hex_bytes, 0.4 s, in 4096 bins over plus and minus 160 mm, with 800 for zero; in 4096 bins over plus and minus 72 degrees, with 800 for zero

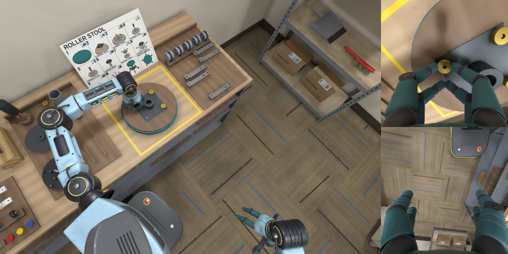R 310 813 -65, 0 100 0, -75 0 66, 112, tips 19 -66 131, 19 66 131, -19 66 131, -19 -66 131. L -198 1010 492, 0 100 1, 99 -1 17, 20, tips 19 18 131, 19 -18 131, -19 -5 127, -19 8 128. Base. Camera 1861, 8 93 35, 100 -9 0

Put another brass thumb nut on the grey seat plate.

8008008008008008000008008008008008008008008008008008008008097EA8058018008B3F52800800800800800800800800800800800800800800800
